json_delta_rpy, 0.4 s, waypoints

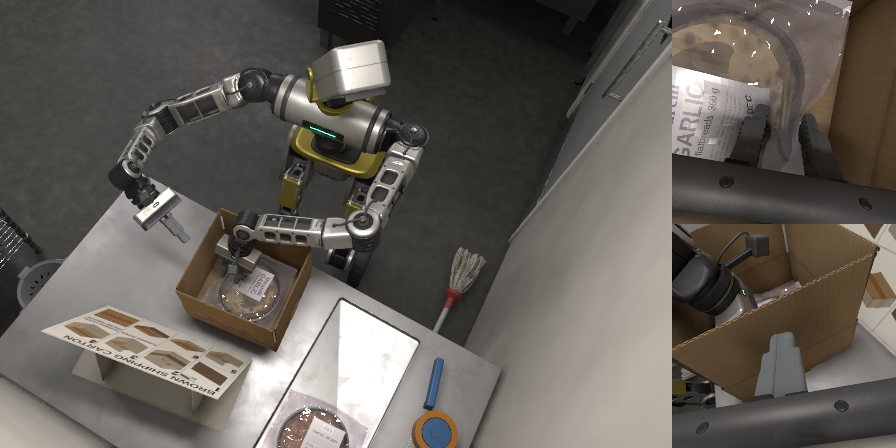R 503 -210 197, 27 83 -48, 95 -30 1, 0. L 506 -90 61, 36 -12 -93, -4 -99 11, 31. Base. Camera 957 289 1562, -43 -11 -90, -38 92 7

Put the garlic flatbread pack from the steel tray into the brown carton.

{"right": {"position": {"x": 0.2, "y": 0.3, "z": 0.0}}, "left": {"position": {"x": 0.9, "y": 1.5, "z": -7.3}, "rotation": {"roll": -0.2, "pitch": 0.3, "yaw": 0.0}, "grip": 0.51}, "base": {"forward": 0.0, "left": -0.1, "turn_left": 0.0}}
